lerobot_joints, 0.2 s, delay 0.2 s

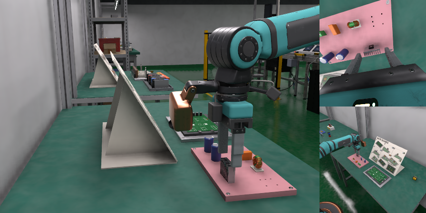R joints -11 15 85 0 79 17, 798 143 69, 0 0 -100, 11 99 0, 68. Camera 1104 711 321, -25 -94 -22, -96 26 -1
{"j1.pos": -10.9, "j2.pos": 15.3, "j3.pos": 85.2, "j4.pos": 0.0, "j5.pos": 79.3, "j6.pos": 17.5, "grip.pos": 62}

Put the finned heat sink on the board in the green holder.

{"j1.pos": -10.7, "j2.pos": 15.7, "j3.pos": 87.7, "j4.pos": 0.0, "j5.pos": 76.5, "j6.pos": 17.2, "grip.pos": 62}
